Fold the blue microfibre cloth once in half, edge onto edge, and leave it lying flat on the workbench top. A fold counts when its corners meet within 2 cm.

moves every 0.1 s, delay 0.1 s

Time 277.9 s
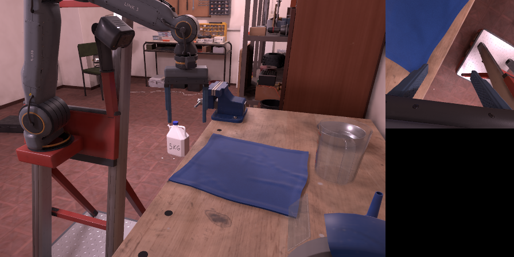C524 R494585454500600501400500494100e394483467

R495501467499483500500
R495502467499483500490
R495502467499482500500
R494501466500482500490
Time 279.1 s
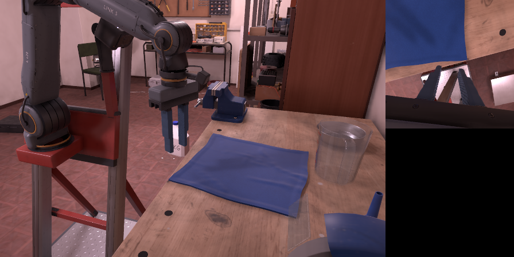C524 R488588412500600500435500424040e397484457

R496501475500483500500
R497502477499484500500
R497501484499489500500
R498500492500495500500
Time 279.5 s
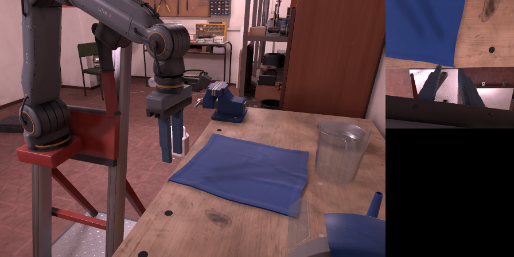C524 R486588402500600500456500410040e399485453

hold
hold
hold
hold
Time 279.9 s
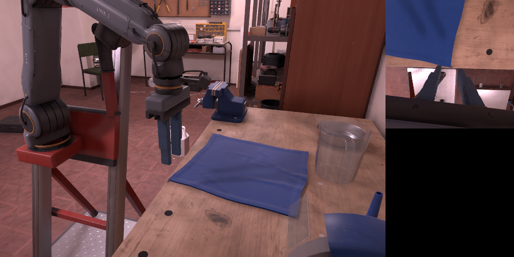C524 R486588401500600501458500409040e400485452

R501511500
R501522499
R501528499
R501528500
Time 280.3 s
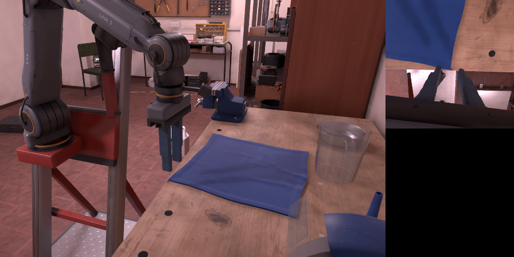C524 R486594401500600500458500409040e401486451

R501523500
R500517500
R500511499
R501508500499500499491
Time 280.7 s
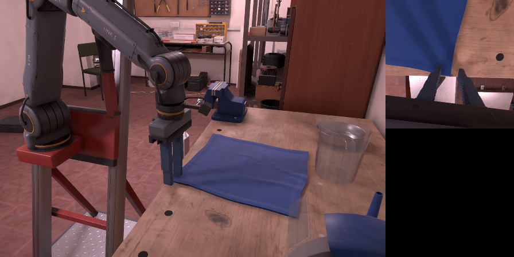C524 R487604401500600501458500409040e405488449

R501504502
R502502504500500500483
R503502505
R502502505500500500487
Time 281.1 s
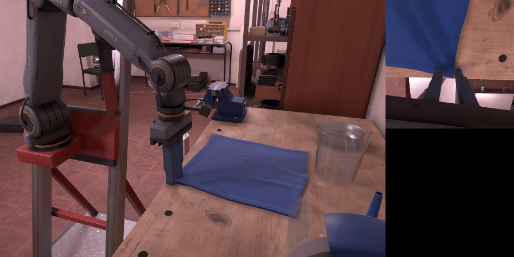C524 R487605402500600500458500409023e405488450

R502502505
R502503505500500501493
R502503506500500501493
R501502505
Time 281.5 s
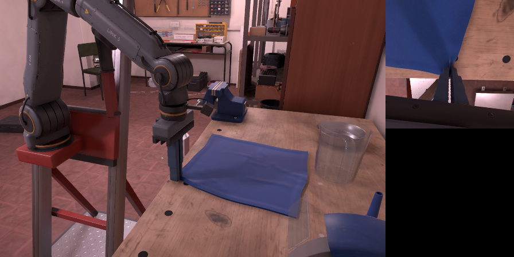C524 R488605403500600500458500409005e406488450

R501503504
hold
hold
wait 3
R500493501
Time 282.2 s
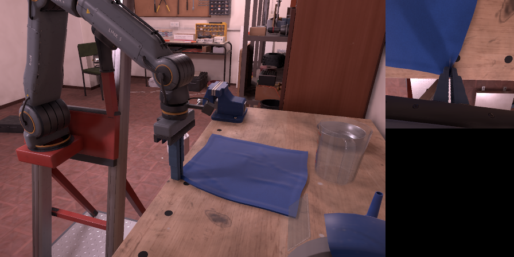C524 R489605404500600500458500409005e406488450

R500482502500500499500
R501470505
R503462508501500498500
R507457514
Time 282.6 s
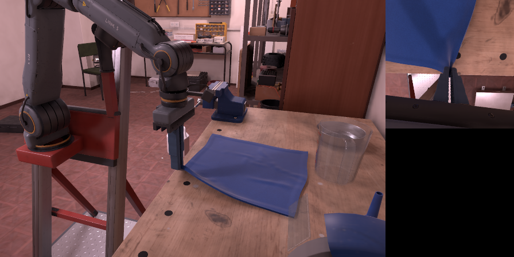C524 R489595406501600500458501409005e403486452

R509455519501500499500
R513459526500500498500
R515463532501500498500
R518469538501500498500
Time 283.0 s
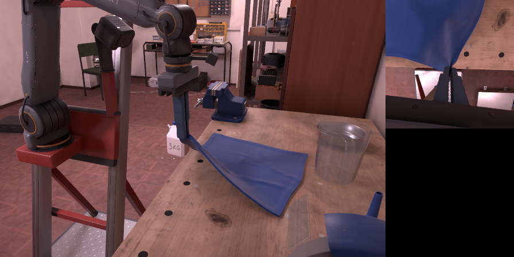C524 R494577416504600500457502410005e397484457

R519476539501500498500
R517484538501500498500
R515491532
R508496519501500499500
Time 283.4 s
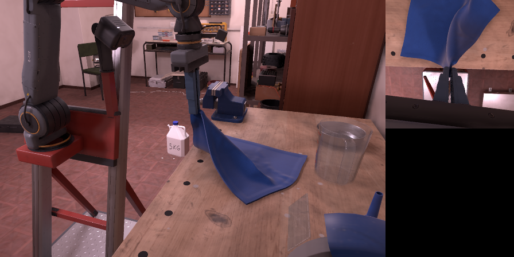C524 R501567432507600501457504410005e396483462

hold
R500500500
hold
hold
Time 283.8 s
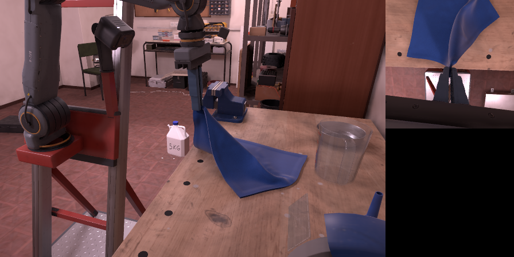C524 R503567435507600502458505410005e397483462

hold
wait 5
R505502511
R510505524499501500500
R513512533498502499500
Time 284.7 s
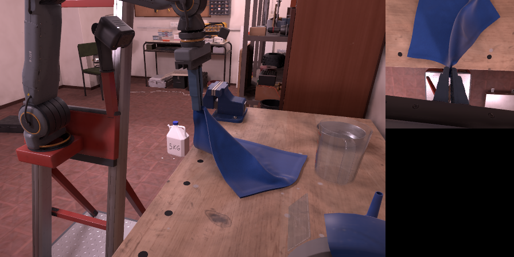C524 R503567437508600502457505410005e397483463

R514519536499502499500
R514524535499502499500
R515527533499502499500
R514529532499502499500
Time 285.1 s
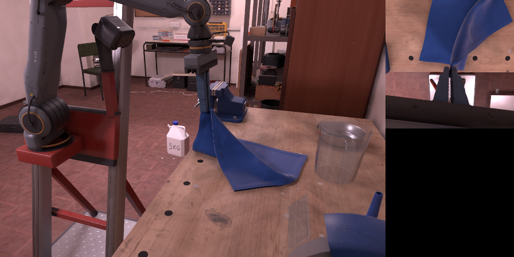C524 R509575452508600499455503411005e401484466

R513532529499502499500
R511533525499503499500
R508535520499503499500
R505529513499502499500
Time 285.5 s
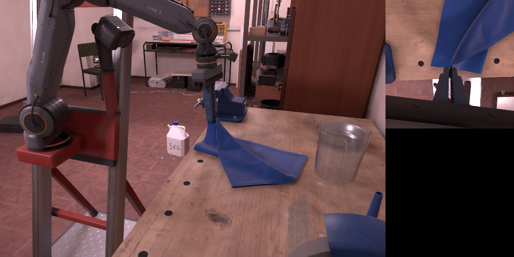C524 R515589464509600496451501413005e408487469

R503522508499501499525
R502516504499501499500
R501511503499501499500
R501505501
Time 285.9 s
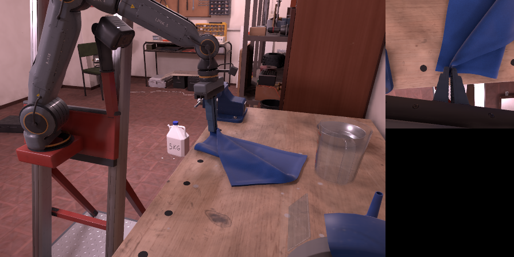C524 R517599469510599494449500414005e412488470

R500501500
hold
hold
R500500500
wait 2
R500489498
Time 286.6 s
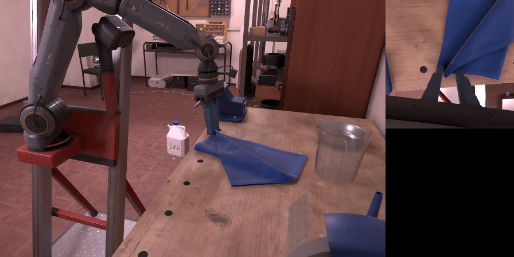C524 R517601469510599494449500414030e413489471

R500477493500501500500
R500471481501503500500
R501472468501505501504
R501477457501509502500
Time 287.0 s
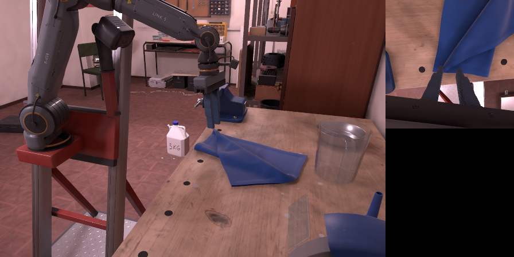C524 R517591463510599494446501416030e410487469

R502485451502511502508
R503492449502511502500
R504495448501511502506
R504498448501511502500
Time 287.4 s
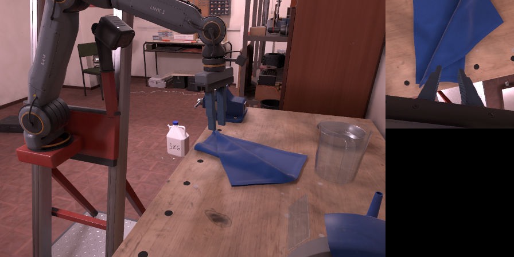C524 R518585442506600496434501425040e412488463

R503500448501510502500
R503503448501510502500
R504504448501510501500
R504505449501510501500
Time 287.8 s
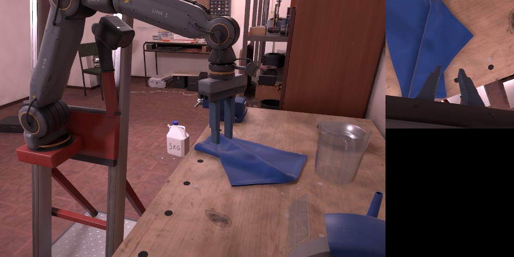C524 R520586419503600498423501436040e419493455

R503506452501510502500
R502506460501509502500
R501505470500507501500
R501502484500504500500
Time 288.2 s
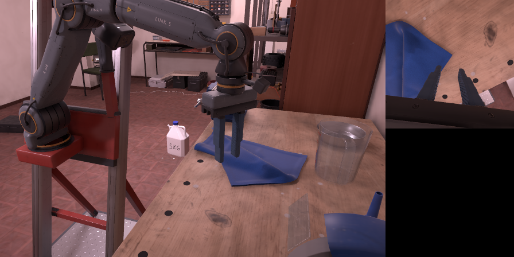C524 R521588400500600500415500448040e426499444

R500501495500502500500
hold
hold
R500500500
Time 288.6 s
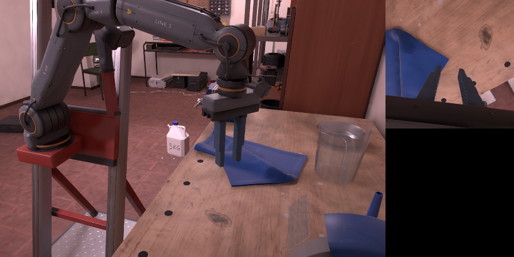C524 R521589397500600500413500450040e428501442

hold
Re501497500
R500500500e502494501
Re502491501
Re503490501
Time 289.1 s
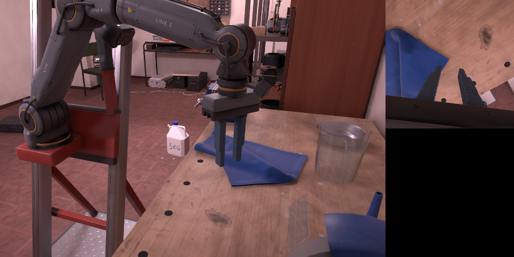C524 R522588397500600500413500450040e428499442

Re503488501
Re504487501
Re504485501
Re505484501
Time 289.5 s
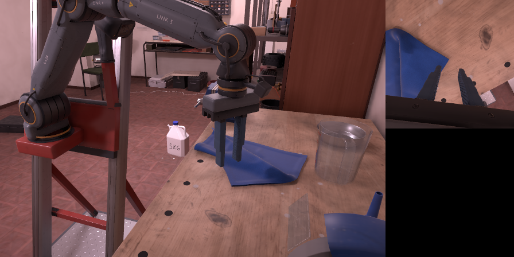C524 R522589397500600500413500450040e429494443

Re505484501
Re505484501
R500501500e506484501
Re506484501
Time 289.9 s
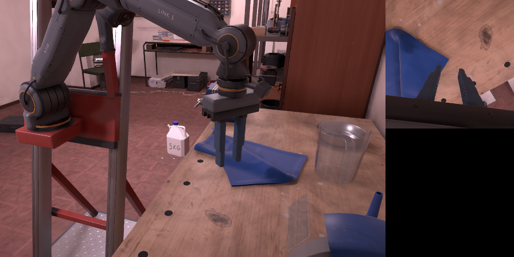C524 R522589397500600500413500450040e432487443

Re506484501
Re506484501
Re506485501
Re506485500
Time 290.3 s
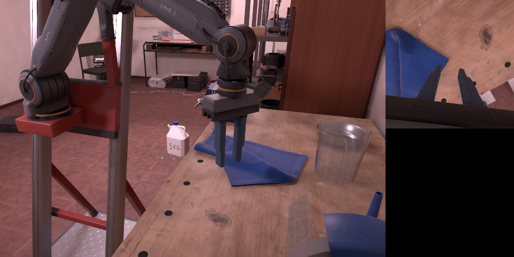C524 R522589397500600500413500450040e435481444

R500499500e506486500
Re505489500
Re504491500
Re503492500
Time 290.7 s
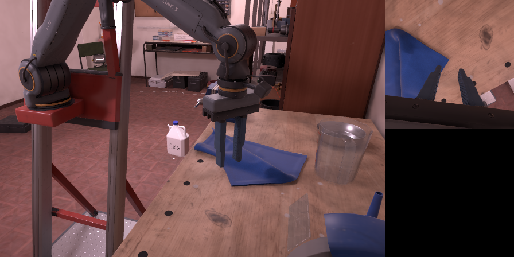C524 R522589397500600500413500450040e437475444

R500498500
Re501496501
hold
hold
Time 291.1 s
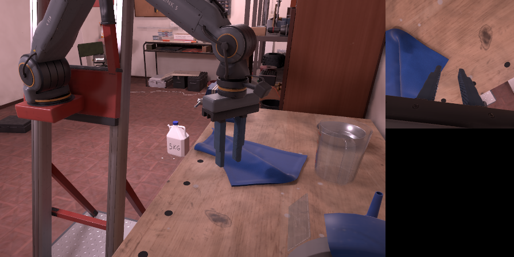C524 R522588397500600500413500450040e438472444

hold
hold
R504510499500499500500
R507522498
R508529498500499500500
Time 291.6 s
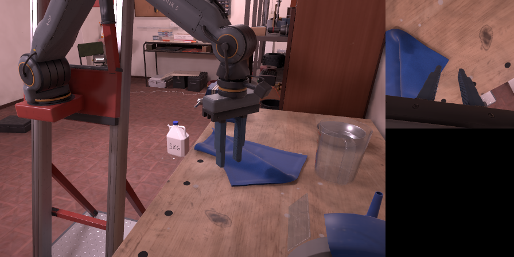C524 R522590397500600500414500450040e439473443

R507527498500498500500
R505523498
R502517499
R500511500
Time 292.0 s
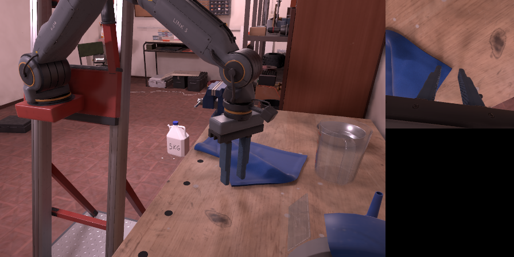C524 R525602396499600501415500448040e445480441

R500508500500500499491
R501504501
R503504502499500500483
R504504503
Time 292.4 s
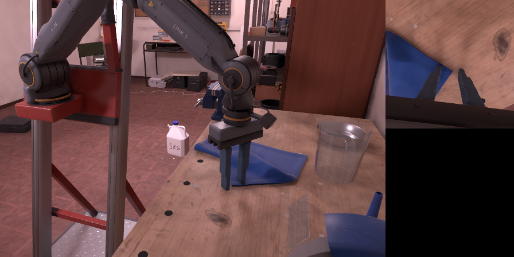C524 R525605396501600501415501448040e445481440

R505504503500500501475
R503504502
R503504503500501501493
R504504504500500500493
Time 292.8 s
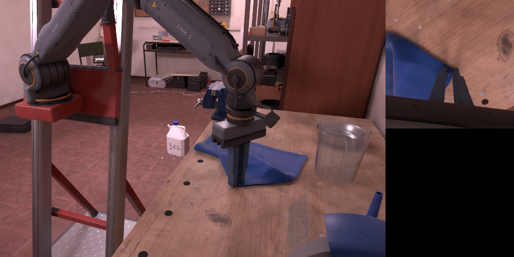C524 R528605397500600500415500448015e447482441

R504504503500500500500
R502504502500500501495
hold
R500504501500500500500
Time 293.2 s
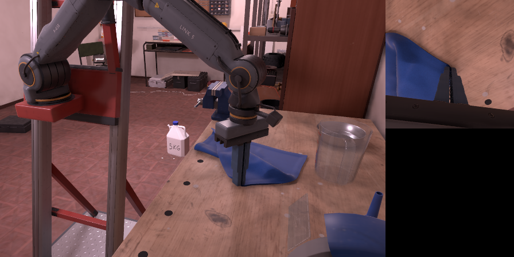C524 R529605398500600500414500448003e447482441

hold
hold
R500495501
R501486502500500499500
